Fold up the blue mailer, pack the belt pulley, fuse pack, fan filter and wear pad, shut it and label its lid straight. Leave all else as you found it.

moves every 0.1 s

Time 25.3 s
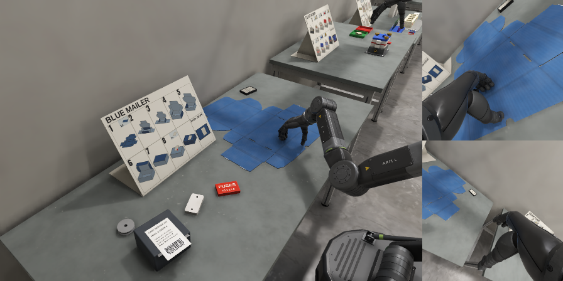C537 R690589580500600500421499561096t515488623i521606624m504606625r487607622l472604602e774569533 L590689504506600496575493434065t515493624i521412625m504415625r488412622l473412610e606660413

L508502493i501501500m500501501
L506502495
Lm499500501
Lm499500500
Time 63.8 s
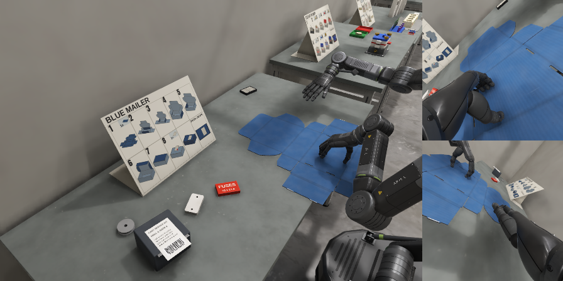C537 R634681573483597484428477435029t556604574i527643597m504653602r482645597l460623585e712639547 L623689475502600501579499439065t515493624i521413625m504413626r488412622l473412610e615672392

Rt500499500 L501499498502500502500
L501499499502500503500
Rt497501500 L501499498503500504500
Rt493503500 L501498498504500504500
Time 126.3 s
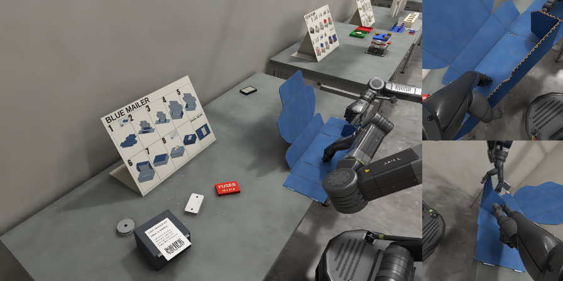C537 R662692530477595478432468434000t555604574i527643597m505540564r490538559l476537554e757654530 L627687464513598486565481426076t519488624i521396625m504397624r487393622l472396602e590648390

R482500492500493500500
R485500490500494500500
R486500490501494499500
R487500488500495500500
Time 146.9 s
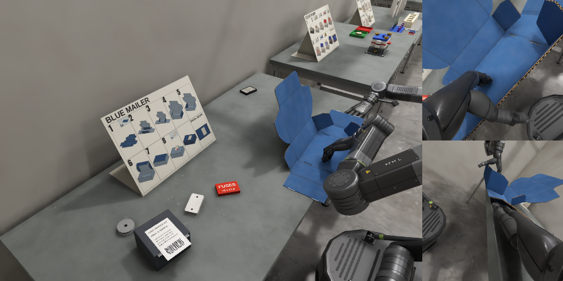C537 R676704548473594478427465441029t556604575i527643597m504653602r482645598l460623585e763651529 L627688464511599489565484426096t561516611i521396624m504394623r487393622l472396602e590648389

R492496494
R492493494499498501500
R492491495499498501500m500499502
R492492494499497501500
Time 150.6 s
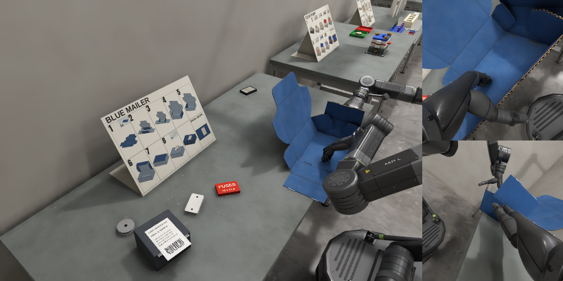C537 R660691534474591468444459428029t556604575i527643597m503653602r482645598l460623585e750655533 L626688464513598487565482426096t561516611i521396624m504394623r487393622l472396602e590648389

R493493492 L499507499496500496500
R494492492498498501500m501501499 L499507499495500496500
R495492492m501502498
R495492493498499501500
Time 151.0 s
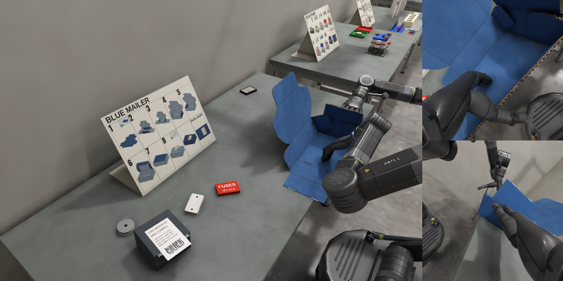C537 R659689531474590465446457428028t556604575i527643597m504651604r482645598l460623585e749655533 L626687465514598486565480426096t561516611i521396624m504395623r487393622l472396602e590648390

R495491493m501504496 L500507498496500496500
R495490493499499502500m502505495 L500507498495500496500
R495489494m502508491 L500507498495500496500
R496488495498500502500m503510488 L500507498495500496500
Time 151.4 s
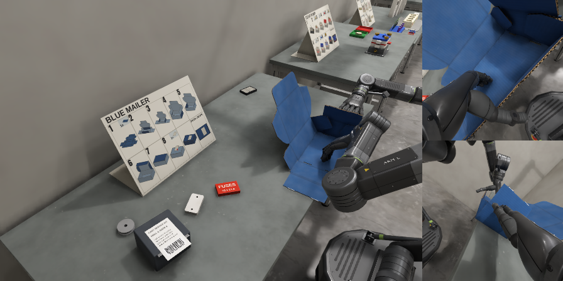C537 R657685528473589464447455428029t556604575i527643597m505653603r482645598l460623585e748656533 L626687465515598484565478427096t561516611i521396624m504395623r487393622l472396602e590648391

R496489496498500501500
R497491496m501504494 L500507497496500495500
R497492496499500500500m500500499 L500507497
R497493497499500501500m499504494 L500507497496500496500t502500499
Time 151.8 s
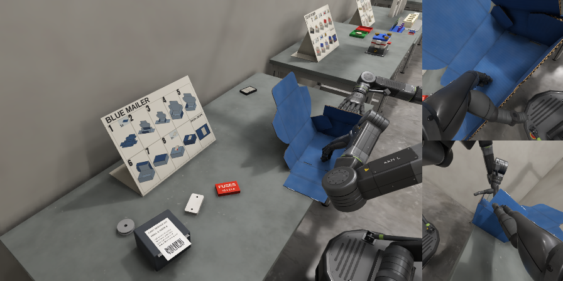C537 R656681527472588462447453429029t556604575i527643597m506652604r482645598l460623585e748655533 L626687465516597483564477427096t561516611i521396624m504395623r487393622l472396602e589648391

Rm499500499 Lt503499499
Rm499505492
Rm499504492 L500507497
Rm499505491 L499500500500500500500
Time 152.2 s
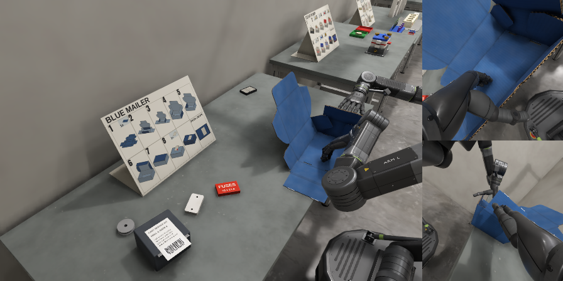C537 R656680527471588462448452429030t556604575i527643597m505655600r482645598l460623585e748655533 L626687465516597483564476427096t563515610i521396624m504395623r487393622l472396602e589648391

Rm499501496
R499499499m499501497
Lt501500499
Rm500501500
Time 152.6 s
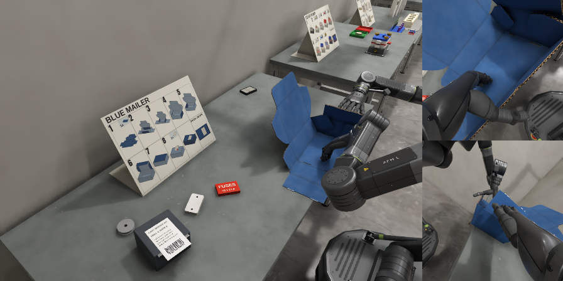C537 R656680527471588462448452429031t556604575i527643597m504656596r482645598l460623585e748655533 L626687465515597484565478427096t564515610i521396624m504393624r487393622l472396602e589648391

Rm500500501 Lt486490509
Rm500499502 Lt466479515
Rm500499502 Lt466478514
Rm500499503 Lt466476508
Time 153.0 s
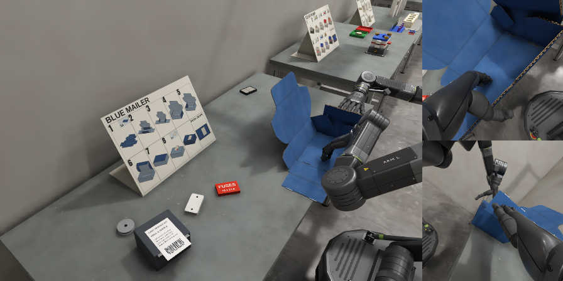C537 R656680527471588462448452429031t556604575i527643597m504656597r482645598l460623585e748655533 L626686465516597483565477427088t533497624i521396624m504392624r487393622l472396602e589648391

Rm501498503 Lt468478499
Rm501497503 Lt469481495
Rm501498502 Lt476486491
Rm501497504 Lt488492491
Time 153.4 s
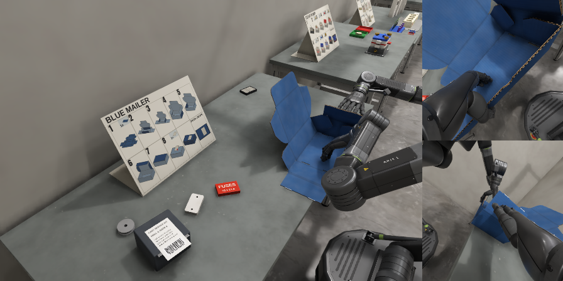C537 R656680527471588462448452429030t556604575i527643597m504655599r482645598l460623585e748655533 L626687465516597483565477427067t498476619i521396624m504393624r487393622l472396602e589648391

Rm501498503 Lt504502498
hold
hold
Rm500498503 Lt523513508
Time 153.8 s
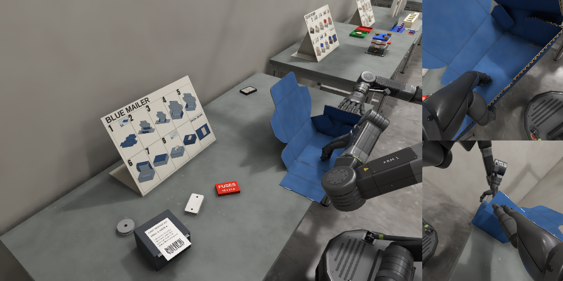C537 R656680527471588462448452430030t556604575i527643597m505654600r482645598l460623585e748655533 L626687465516597484565477427070t504479619i521396624m504392624r487393622l472396602e589648391

Rm500499502 Lt530509507
Rt505497501i500497503m500498502 Lt534504504
Rt521476515i498488513m500490510r501497503l500500501 Lt527504498
Rt519446534i496478520m500480517r502488511l502496505 Lt508502500
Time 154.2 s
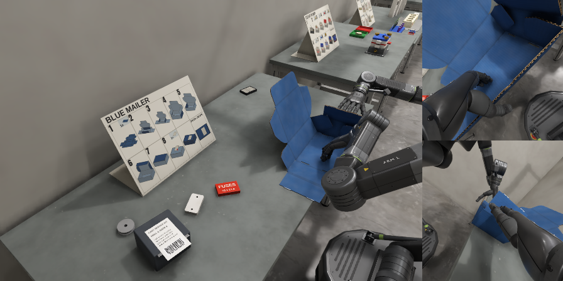C537 R656680527471588462448452429035t568593581i526637604m505650605r483643599l460623585e748655533 L626687465516597484565477427081t542490624i521396624m504392624r487393622l472396602e589648391

Rt493419546i495470522m499466521r504473519l507489512 Lt495503501
Rt448408537i496478514m499468515r504471518l509487513 Lt491500502m501500500
Rt442432518i498483508m500475509r503480511l509486512 Lt496499501m502501500
Rt462461502m500482504r501486506l505492506 Lt500499500
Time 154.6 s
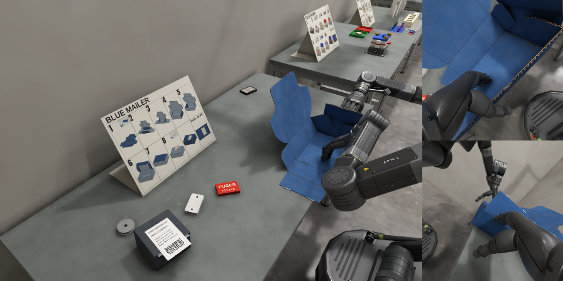C537 R656680527470587461448451430096t526497626i521608623m504620622r487613619l470608600e748655533 L626687465516597483565477427083t536492626i521396624m505392623r487393622l472396602e589648391

Rt487484497i500495502m500479504l503495504
Rt493494498m500478504
Rm500479503
Rm500481503
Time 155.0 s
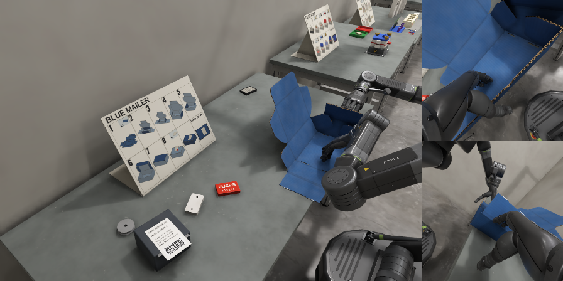C537 R656679527469587461449450430096t517488623i521605625m504610623r487607622l472604602e748655533 L626687465516597483565477427083t537492625i521396624m505392623r487393622l472396602e589648391

Rm500483503
hold
Ri500502499m500485503
Ri500503499m500485503
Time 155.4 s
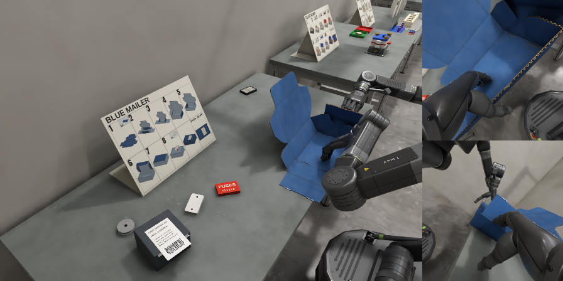C537 R656679527469586460449449430096t515487623i521603625m504605624r487607622l472604603e748655533 L626687465516597483565477427082t537492625i521396624m505392623r487393622l472396602e589648391

Ri500504498m500486503
Ri500506498m500487503
Ri500506498 Lt502500500
Ri500506498 Lt504501499
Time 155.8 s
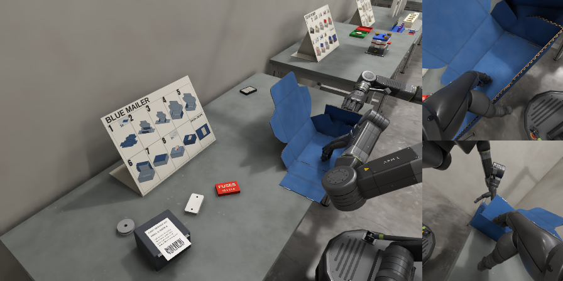C537 R656678527469586460449449430096t515487623i521605624m504606625r487607622l472604603e748655533 L626687465516597483565477427083t538492625i521396624m505392623r487393622l472396602e589648391

Ri500505498m499487503 Lt506501499
Rm499487503
Lt504501499
hold
Rm500488502
Ri500502499
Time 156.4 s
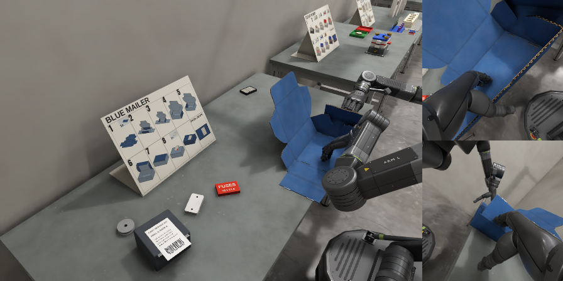C537 R656678527468586460449449430096t515487623i521607624m504605626r487607622l472604603e748656533 L626687465516597483565477427086t544495623i521396624m506392623r487393622l472396602e589648391

Rm500489502
hold
Ri500502499
Ri500501500m499490502
Ri500501500
Ri500501500
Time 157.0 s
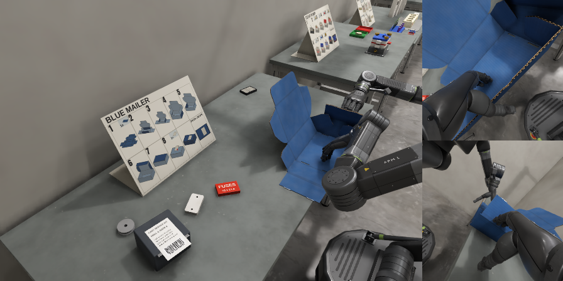C537 R656678527468586460449449430096t515487623i521606624m504605626r487607622l472604603e748656533 L626687465516597483565477427086t545495623i521396624m506392623r487393622l472396602e589648391

Rm499491502
R499506498 L498502499
R499504499 L498503499
R499500500502500496500i501500500 L499505499
R499496500501500496500 L499506499
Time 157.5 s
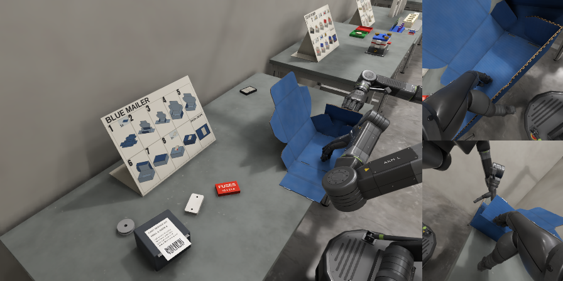C537 R656678527469586460449450430096t515487623i521605624m504604626r487607622l472604603e748655533 L626687465515597484565478427085t545495623i521396624m506393623r487393622l472396602e589648391

R499493500500500498500m500493501 L499507499
R498491499498500499500 L499508498m500499501
R497490498497500501500m501505498 L499509498
R495491497496500502500i500502499m500508498 Lm500497501
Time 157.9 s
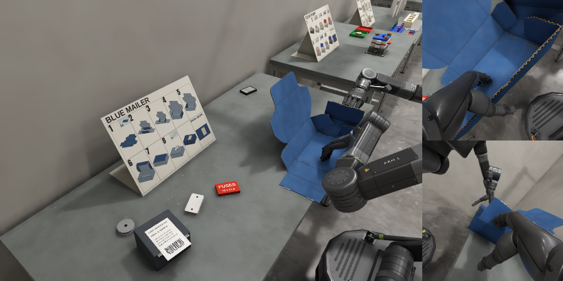C537 R656674527470585457449448432096t515487623i522605624m504600626r487607622l472604603e748655534 L626687465514598485565480427084t544495623i521396624m506395623r487393622l472396602e590648391

R494492495496500503500m500508498 Lm500499501
R493493494495500503500
R493495493494500504500i500502499
R492496493493500505500
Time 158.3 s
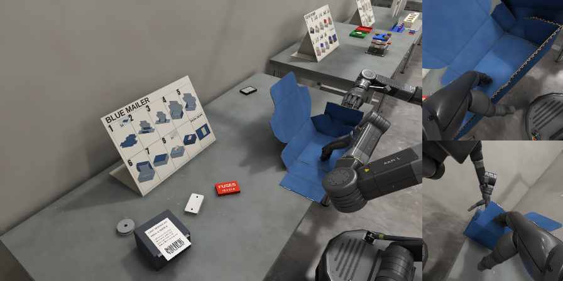C537 R653672524465580451452440436096t515487623i522607623m504605625r487607622l472604603e746657532 L626687465514598486565480427084t544495624i521396625m506395623r487393622l472396602e590648390

R492497494494500505500i500500501
R493497494495500504500m500502500
R496499496497500502500
hold
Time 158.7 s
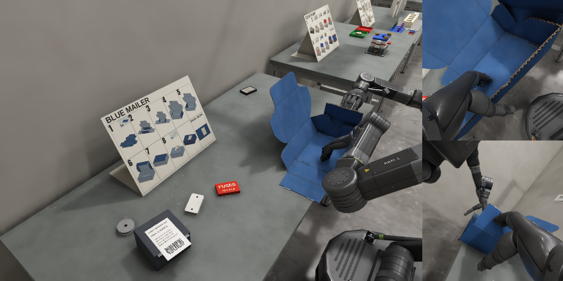C537 R652671522462575447455434440096t515487623i522606624m504606625r487607622l472604603e745659530 L626687465514598486565480427084t544495624i521396625m506395623r487393622l472396602e590648390

Rm500502500
hold
Rm501502500
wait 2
R498500499
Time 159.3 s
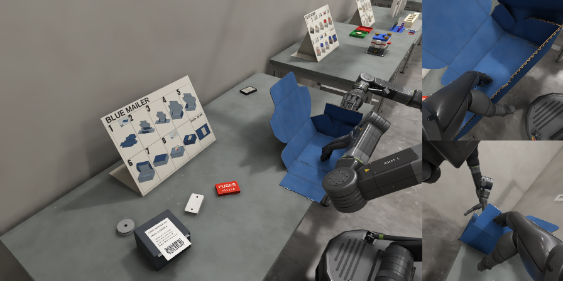C537 R652671522462575447455434440096t515487623i522606624m504607626r487607622l472604603e745659530 L626687465514598486565480427084t544495624i521396625m506395623r487393622l472396602e590648390

hold
hold
R498499499
Rm500500499
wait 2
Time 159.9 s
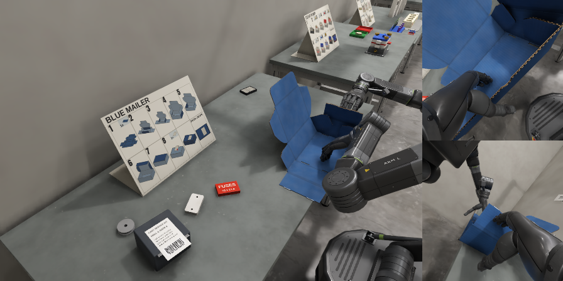C537 R651671522462575447455434440096t515487623i522606624m505606625r487607622l472604603e745659530 L626687465514598486565480427084t544495624i521396625m506395623r487393622l472396602e590648390

Rm499501500
hold
hold
hold
hold
hold
hold
Rm500500501
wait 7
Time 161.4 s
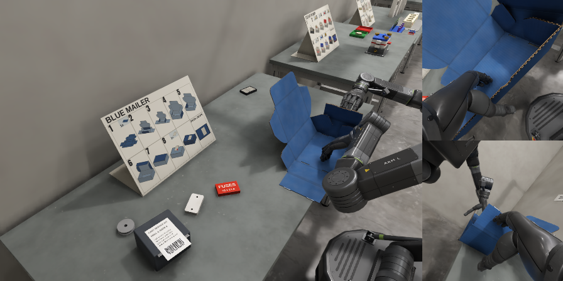C537 R651671522461575447455434440096t515487623i522606624m504607626r487607622l472604603e745659530 L626687465514598486565480427084t544495624i521396625m506395623r487393622l472396602e590648390

hold
Rm500500499
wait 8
Rm500500501
hold
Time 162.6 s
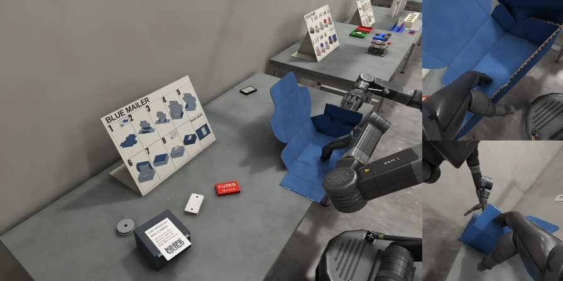C537 R651671522462575447455434440096t515487623i522606624m504606625r487607622l472604603e745659530 L626687465514598486565480427084t544495624i521396625m506395623r487393622l472396602e590648390

hold
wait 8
Rm500500499
hold
hold
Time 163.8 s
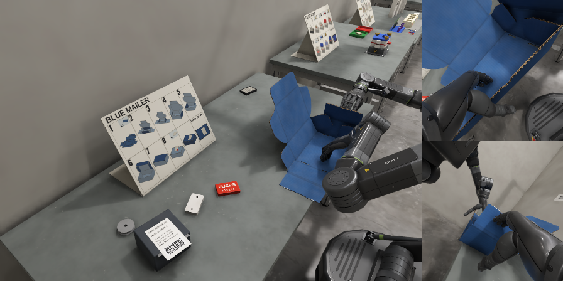C537 R651671522462575447455434440096t515487623i522606624m504606625r487607622l472604603e745659530 L626687465514598486565480427084t544495624i521396625m506395623r487393622l472396602e590648390

hold
hold
hold
hold
hold
Rm500501500
Rm500501501
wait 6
Rt500503501i500498501r500499500l500499501
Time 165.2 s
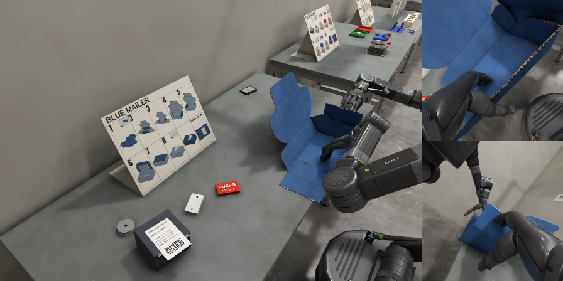C537 R651671522462575447455434440096t515487623i522606624m504607626r487607622l472604603e745659530 L626687465514598486565480427084t544495624i521396625m506395623r487393622l472396602e590648390

R496498496499500501500t500511502i499489502m500494500r500494500l500495503
R494495493498500501500t500517501i499483501m500488499r500488500l500491505
R493493491497500502500r500488500
R492493491497500502500t500511500i500491500m500489500r500489500l500491504
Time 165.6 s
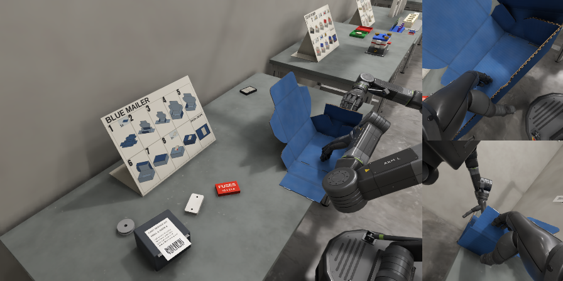C537 R650669520460573445456432441075t515503624i521590625m504596625r487596622l472596607e744660529 L626687465514598486565480427084t544495624i521396625m506395623r487393622l472396602e590648390

R492493491497500502500t500505500i500496500m500489500r500489500l500492502
R492494491498500502500t500504500i500496500m500494500r500495500l500493502
R494497492498500502500m500495500r500495500
R495500494t500509500i500498500m500499500
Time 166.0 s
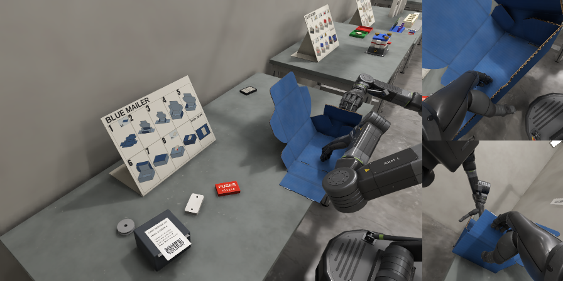C537 R647667516458570442458429444062t515508624i521584625m504586625r487587622l472587609e743662528 L626687465514598486565480427084t544495624i521396625m506395623r487393622l472396602e590648390

R496503495498500501500t501517499i500493500m500497500
R495505495498500501500t500499500i501500500m500499500
R495506495
R495506495
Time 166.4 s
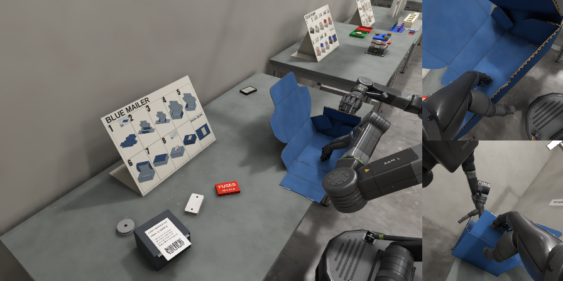C537 R646668514457568441460427445055t515513624i521582625m504585625r487585622l472587609e742664526 L626687465514598486565480427084t544495624i521396625m506395623r487393622l472396602e590648390

R495506495500500500500t500496500i500503500
R495506495
R495506495
R496507496
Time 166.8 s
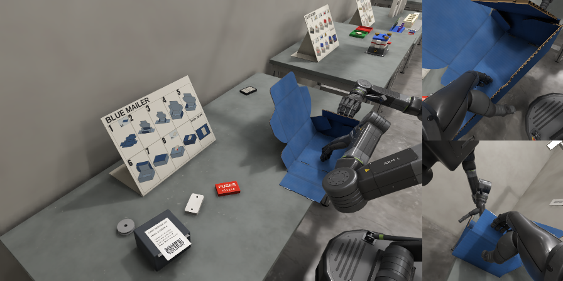C537 R645670512457568440460426446061t515509624i521586625m504585625r487585622l472587609e741665525 L626687465514598486565480427084t544495624i521396625m506395623r487393622l472396602e590648390

R496508496
R496507496501500499500i500499500
R496506497
R497505498m500497501
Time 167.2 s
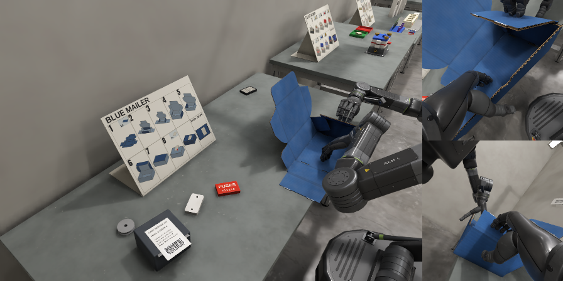C537 R644673511457568441460427445062t515509624i521585625m504587625r487585622l472587609e740666524 L626687465514598486565480427084t544495624i521396625m506395623r487393622l472396602e590648390

R498504499501500499500m500496501
R498502499
Rm500495500
Rm500494500
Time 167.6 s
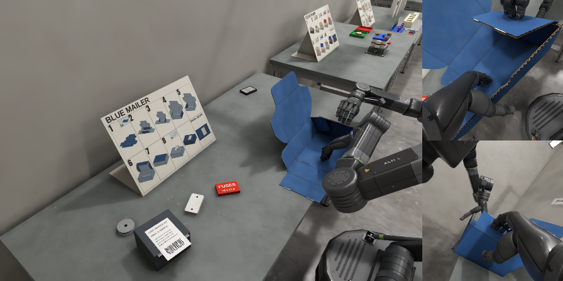C537 R644673511457568441460427445061t515509624i521585625m504587626r487585622l472587609e740666524 L626687465514598486565480427084t544495624i521396625m506395623r487393622l472396602e590648390

hold
Rm500494500
Rm500493500
hold
Rm500493499
Rm500493499
R497502498502500498500m500492499
R496502497
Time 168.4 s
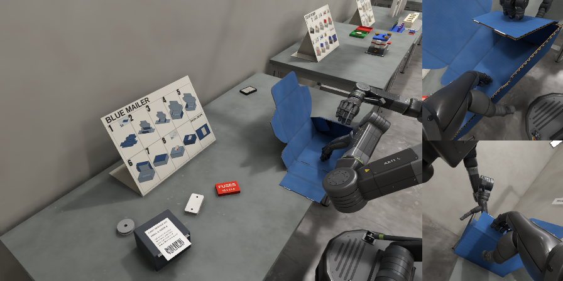C537 R643673510457569442459428444060t515509624i521585625m504584625r487585622l472587609e740666524 L626687465514598486565480427084t544494624i521396625m506395623r487393622l472396602e590648390

R495502496503500497500
R494502495503501497500
R493502495504501497500
R493503495504500497500m500497501
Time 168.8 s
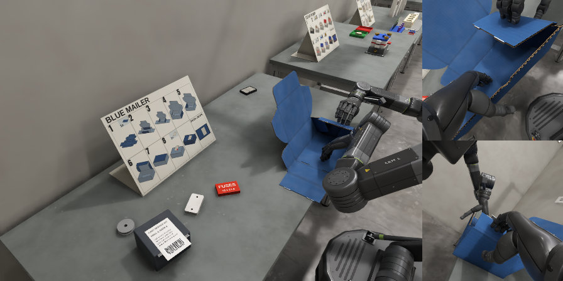C537 R642673509458572444457431442058t515509624i521585625m504581624r487585622l472587609e740666525 L626687465514598486565480427084t544494624i521396625m506395623r487393622l472396602e590648390

R493503495504500497500 Lt502500500
R493503495503500497500m499500501 Lt504500499
R494504495502500497500m499502502 Lt506501498
R495504496502500497500m499504502 Lt506501498
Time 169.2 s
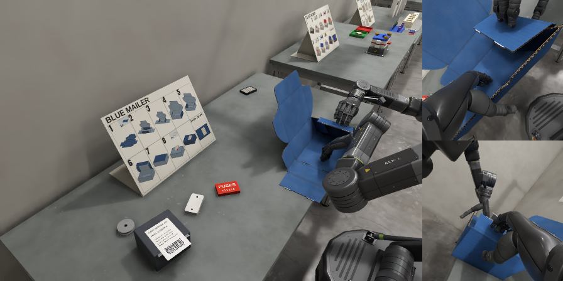C537 R641673508460574446456433440058t515509624i521585625m504579624r487585622l472587609e738665525 L626687465514598486565480427085t549495622i521396625m506395623r487393622l472396602e590648390

Rm499505503
Rm499506503 Lt504501498
Rm499506502
Rm499505502
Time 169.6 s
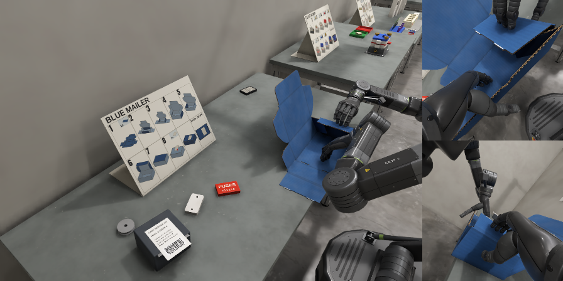C537 R641673507461575447455434440060t515509624i521585625m504584625r487585622l472587609e738665526 L626687465514598486565480427086t554497620i521397625m506395623r487393622l472396602e590648390

hold
Rm500502501 Lt501500499
Lt502501499
hold
Rm501499500
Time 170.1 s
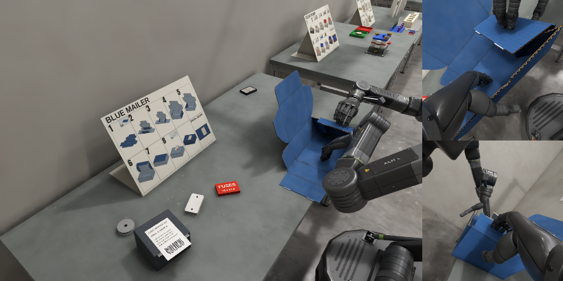C537 R640674507461575447455434440062t515509624i521585625m503587626r487585622l472587609e738665526 L626687465514598486565480427087t555498619i521397625m506395623r487393622l472396602e590648390

L500506497m500499501
Rm501498500 L500499499
L500490500m500499500
L499477502t500501500i500499500
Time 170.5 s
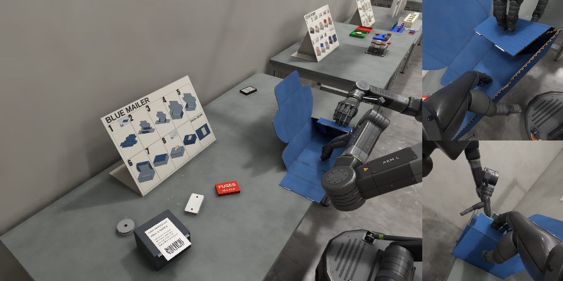C537 R640674507461575447455434440062t515509624i521585625m504587626r487585622l472587609e738665526 L626685465515597483565477427088t556498619i521396624m506394623r487393622l472396602e589648391

Rm500497500 L499465502500499499500t486509503i500496499m499497500
Rm500496500 L499458502t478512504i500498499m499498501e489479515
L499458500501500500500t475511504m499499502e484468515
Rm500496500 L499458500501500501500t478507502m499501502e481458515
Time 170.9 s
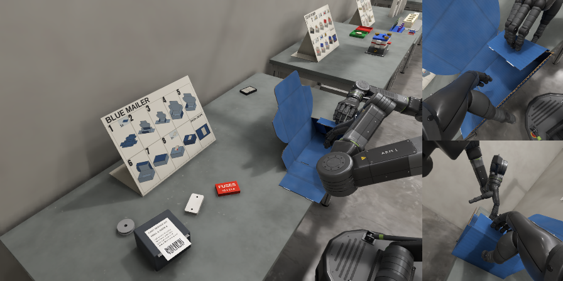C537 R640674507461575447455434440061t515509624i521585625m504586625r487585622l472587609e738665526 L625669466516598485565478427096t533509623i521394624m505392624r487393622l472396602e585640397

Rm500496500 L498461501501500501500t484504500e482456514
Rm500495500e501498503 L496462505501500501500t487502500i500500501e484452513
L494464509502500501500t491501499m500501500e487451511
L490463514502499502500e490450509
